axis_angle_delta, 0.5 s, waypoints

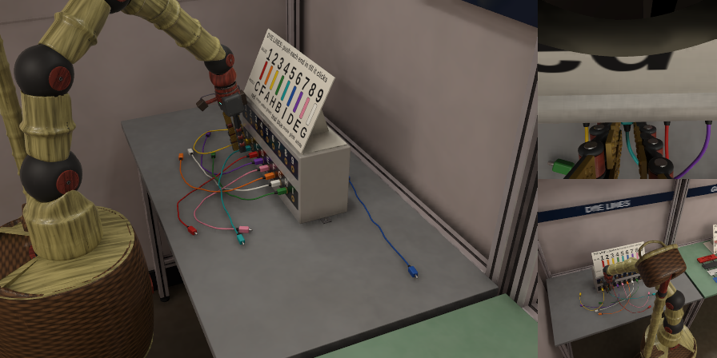R 557 272 923, 17 0 -99, 1 -100 1, 13. Base. Camera 82 -1185 1737, 31 80 -52, 93 -38 -3

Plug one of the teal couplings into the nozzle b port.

position: 1.3 0.0 0.0; rotation: 0.16 -0.98 -0.10 0.5; gripper: 0.0
base: 0.0 0.0 0.0
